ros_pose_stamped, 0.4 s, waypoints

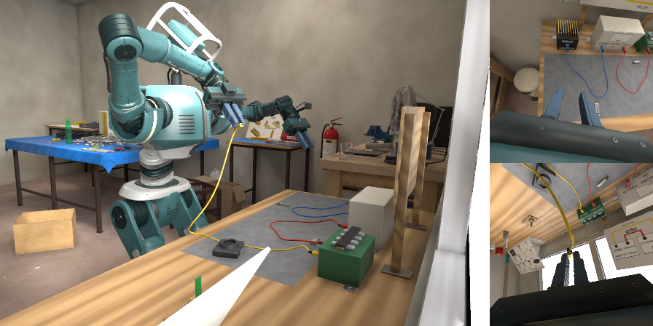R 411 -185 327, 69 -36 -63, 45 89 -1, 9. L 414 325 216, 62 -17 -77, -27 -96 0, 30. Base. Camera 903 -958 375, -51 84 -17, 85 52 2
right_pose: {position: {x: 0.4105, y: -0.1852, z: 0.3266}, orientation: {x: 0.210, y: 0.878, z: -0.103, w: 0.419}}
right_gripper: {position: 0.0090}
left_pose: {position: {x: 0.4143, y: 0.3254, z: 0.2161}, orientation: {x: 0.931, y: -0.126, z: 0.338, w: 0.045}}
left_gripper: {position: 0.0298}
base: {forward: 0.0000, left: 0.0000, turn_left: 0.000}

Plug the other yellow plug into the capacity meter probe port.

right_pose: {position: {x: 0.4656, y: -0.0520, z: 0.2778}, orientation: {x: 0.087, y: 0.914, z: -0.038, w: 0.394}}
right_gripper: {position: 0.0000}
left_pose: {position: {x: 0.4144, y: 0.3257, z: 0.2160}, orientation: {x: 0.931, y: -0.126, z: 0.338, w: 0.046}}
